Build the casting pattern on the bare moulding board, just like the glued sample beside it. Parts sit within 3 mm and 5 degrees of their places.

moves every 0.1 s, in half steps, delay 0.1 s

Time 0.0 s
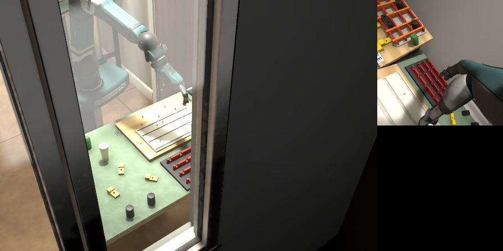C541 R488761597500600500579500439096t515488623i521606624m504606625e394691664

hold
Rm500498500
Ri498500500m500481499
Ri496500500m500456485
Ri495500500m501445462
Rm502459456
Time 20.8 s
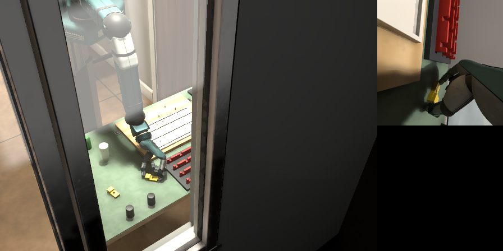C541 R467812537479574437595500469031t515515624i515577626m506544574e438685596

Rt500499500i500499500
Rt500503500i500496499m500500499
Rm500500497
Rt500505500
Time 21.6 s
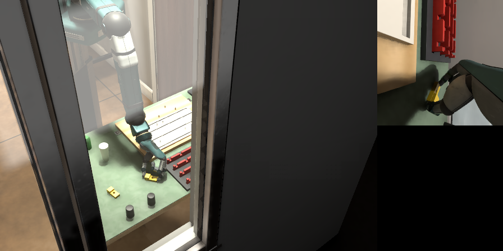C541 R467812536478580444593500463029t515516624i515576625m506544569e438684596

R500498492538538479500
R500496492537542477500
R497498492534546474500
R496498493530548473500
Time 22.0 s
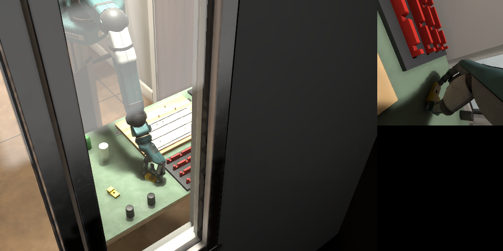C541 R467812536482596478576499435029t515516624i515575625m506544569e435680595

R496498496527548473500
R496498496522548472500
R494500494518548470500
R493500496515550467500
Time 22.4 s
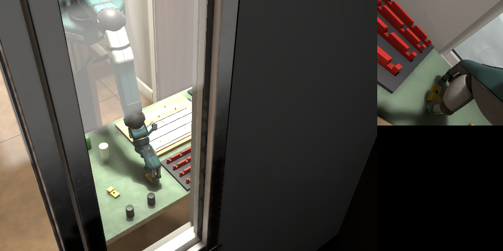C541 R467812535498600499548500412029t515516624i515575625m506544569e433680593

R493500499513550467500
R493502499510548465500
R492502500507548465500
R492502500504546462500
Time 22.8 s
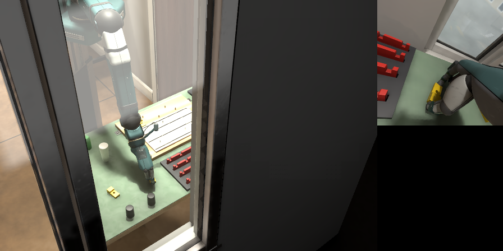C541 R466812535524597503513500401029t515516624i515575625m506544569e432681593

R492502503501540465500
R494502503498532470500
R496492501498520479500
R499472501
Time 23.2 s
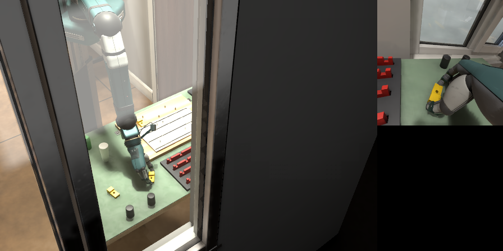C541 R466812536543590496491500400029t515516624i516575625m506544569e431682592

R500448511
R502426530500496503500
R503428557500492503500
R506448585500486506500
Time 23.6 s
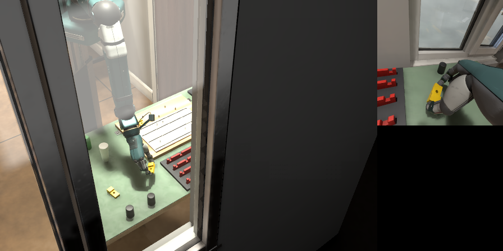C541 R466800539545589495490500400029t515516624i516575625m506544569e431673593

R508474603501482507500
R511490609501482507500
R511498612500480506500
R509500613499478507500
